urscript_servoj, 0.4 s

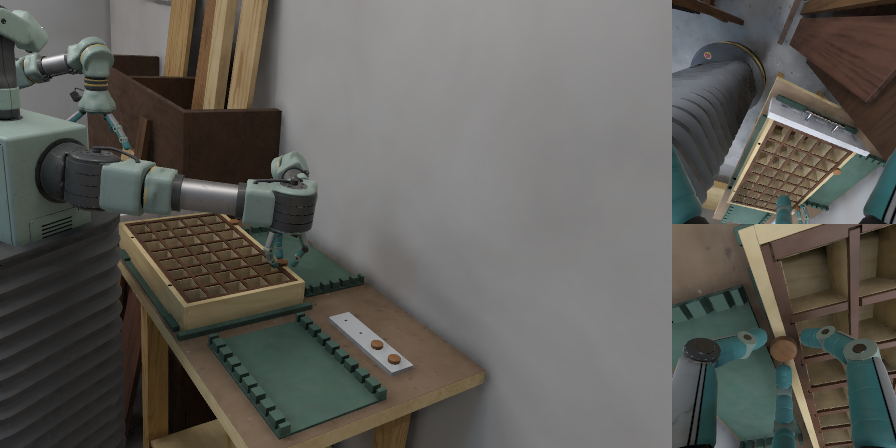R joints 83 64 -86 101 -128 107 77, 468 -391 81, 0 0 -100, -27 96 0, 40, tips 0 -28 146, 23 14 147, -26 15 146. L joints 100 43 -75 109 -127 138 44, 445 209 265, 0 0 -100, 89 45 0, 142, tips 0 109 127, 95 -55 129, -95 -55 129. Torso joints 392. Base. Camera -691 -1046 715, 85 38 -37, 44 -89 11
servoj([1.4441, 1.1245, -1.4942, 1.7696, -2.2289, 1.8701, 1.3437]) # right
rq_move(182) # right
set_thumb([0.000, -0.028, 0.146]) # right
set_index([0.023, 0.014, 0.147]) # right
set_middle([-0.026, 0.015, 0.146]) # right
servoj([1.7515, 0.7556, -1.3078, 1.9078, -2.2222, 2.4028, 0.7635]) # left
rq_move(0) # left
set_thumb([0.000, 0.109, 0.127]) # left
set_index([0.095, -0.055, 0.129]) # left
set_middle([-0.095, -0.055, 0.129]) # left
set_torso([0.392])
set_base([0.000, 0.000, 0.0000])

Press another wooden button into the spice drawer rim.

servoj([1.4795, 1.1253, -1.4898, 1.7723, -2.2294, 1.9160, 1.3221]) # right
rq_move(181) # right
set_index([0.025, 0.014, 0.147]) # right
set_middle([-0.025, 0.014, 0.146]) # right
servoj([1.7671, 0.7530, -1.3104, 1.8989, -2.2173, 2.4120, 0.7544]) # left
set_index([0.096, -0.055, 0.128]) # left
set_middle([-0.096, -0.055, 0.128]) # left
set_torso([0.386])
set_base([0.000, 0.000, 0.0004])
